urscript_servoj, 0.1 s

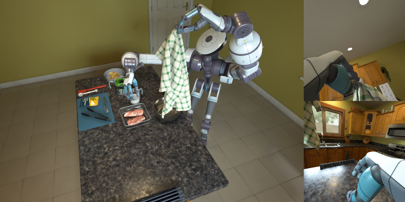R joints 116 75 -61 108 88 -54 41, 754 -347 301, 24 48 -85, 96 -1 27, 50, tips 21 23 153, 30 93 155, 5 94 154. L joints 149 15 -46 42 106 -51 -12, 858 -11 859, 40 -78 -48, -38 33 -86, 0, tips 18 -48 153, 31 -64 155, 6 -58 152. Torso joints 383. Camera 1636 254 1156, -67 -36 -65, -45 89 -3
servoj([2.0212, 1.3136, -1.0715, 1.8869, 1.5385, -0.9466, 0.7222]) # right
rq_move(147) # right
set_thumb([0.021, 0.023, 0.153]) # right
set_index([0.030, 0.093, 0.155]) # right
set_middle([0.005, 0.094, 0.154]) # right
servoj([2.6055, 0.2576, -0.8103, 0.7270, 1.8571, -0.8897, -0.2094]) # left
rq_move(255) # left
set_thumb([0.018, -0.048, 0.153]) # left
set_index([0.031, -0.064, 0.155]) # left
set_middle([0.006, -0.058, 0.152]) # left
set_torso([0.383])

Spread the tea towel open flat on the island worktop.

servoj([2.0364, 1.2817, -1.1003, 1.9556, 1.4417, -0.9190, 1.0727]) # right
set_thumb([0.022, 0.023, 0.153]) # right
servoj([2.6000, 0.2613, -0.8110, 0.7358, 1.8561, -0.8865, -0.2054]) # left
set_thumb([0.026, -0.085, 0.136]) # left
set_index([0.028, -0.036, 0.142]) # left
set_middle([0.007, -0.052, 0.149]) # left
set_torso([0.385])
